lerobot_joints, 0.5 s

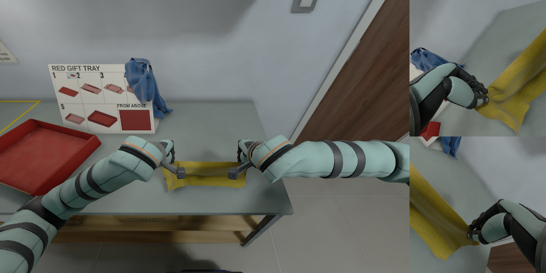R joints 74 58 -64 135 74 -110 121, 458 -114 907, 9 0 -100, 99 8 9, 0, tips 12 28 105, 19 39 104, 3 40 106. L joints 50 37 -37 133 75 -137 112, 458 108 904, 9 0 -100, -99 6 -9, 0, tips 12 -27 105, 19 -38 104, 4 -39 106. Torso joints 195. Base. Head 0 36. Camera 178 0 1314, 68 0 -73, 0 -100 0
{"right_j1.pos": 74.0, "right_j2.pos": 57.6, "right_j3.pos": -64.5, "right_j4.pos": 134.9, "right_j5.pos": 73.6, "right_j6.pos": -109.7, "right_j7.pos": 121.2, "right_grip.pos": 0, "right_thumb_x.pos": 12.4, "right_thumb_y.pos": 27.8, "right_thumb_z.pos": 105.1, "right_index_x.pos": 18.7, "right_index_y.pos": 38.6, "right_index_z.pos": 104.4, "right_middle_x.pos": 2.5, "right_middle_y.pos": 40.3, "right_middle_z.pos": 105.8, "left_j1.pos": 49.6, "left_j2.pos": 36.8, "left_j3.pos": -36.9, "left_j4.pos": 133.0, "left_j5.pos": 74.6, "left_j6.pos": -137.1, "left_j7.pos": 112.3, "left_grip.pos": 0, "left_thumb_x.pos": 12.0, "left_thumb_y.pos": -26.8, "left_thumb_z.pos": 104.7, "left_index_x.pos": 19.4, "left_index_y.pos": -37.6, "left_index_z.pos": 103.9, "left_middle_x.pos": 3.7, "left_middle_y.pos": -38.8, "left_middle_z.pos": 105.6, "t1.pos": 195.0, "forward.pos": 0.0, "left.pos": 0.0, "turn_left.pos": 0.0, "pan.pos": 0.1, "tilt.pos": 36.1}

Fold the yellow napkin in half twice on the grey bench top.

{"right_j1.pos": 69.9, "right_j2.pos": 54.5, "right_j3.pos": -64.8, "right_j4.pos": 124.0, "right_j5.pos": 64.0, "right_j6.pos": -99.2, "right_j7.pos": 110.4, "right_grip.pos": 0, "right_thumb_x.pos": 14.5, "right_thumb_y.pos": 48.1, "right_thumb_z.pos": 97.9, "right_index_x.pos": 15.7, "right_index_y.pos": 27.2, "right_index_z.pos": 99.5, "right_middle_x.pos": 3.6, "right_middle_y.pos": 33.5, "right_middle_z.pos": 101.8, "left_j1.pos": 47.7, "left_j2.pos": 35.0, "left_j3.pos": -36.9, "left_j4.pos": 121.9, "left_j5.pos": 60.2, "left_j6.pos": -120.0, "left_j7.pos": 96.1, "left_grip.pos": 0, "left_thumb_x.pos": 14.0, "left_thumb_y.pos": -46.7, "left_thumb_z.pos": 97.7, "left_index_x.pos": 15.8, "left_index_y.pos": -28.5, "left_index_z.pos": 99.3, "left_middle_x.pos": 3.8, "left_middle_y.pos": -33.0, "left_middle_z.pos": 102.2, "t1.pos": 195.6, "forward.pos": 0.0, "left.pos": -0.2, "turn_left.pos": 0.0, "pan.pos": 0.2, "tilt.pos": 36.2}
